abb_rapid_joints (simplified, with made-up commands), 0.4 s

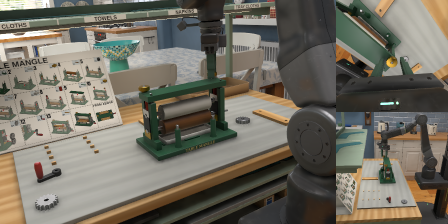R joints 3 27 81 0 72 130, 531 -89 981, -1 0 -100, 74 -68 0, 45. Torso joints 376. Base. Camera -240 480 1184, 84 -44 -32, -49 -87 -7
MoveAbsJ [2.9,26.6,81.4,-0.1,72.3,129.7], v10, fine, tool0;
g_MoveTo 44.7;
Set_torso [376.3];
Set_base [0.0,0.0,0.0];

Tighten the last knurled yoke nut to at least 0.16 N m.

MoveAbsJ [2.9,26.5,81.6,-0.1,72.0,100.8], v10, fine, tool0;
Set_base [0.0,-0.2,0.0];
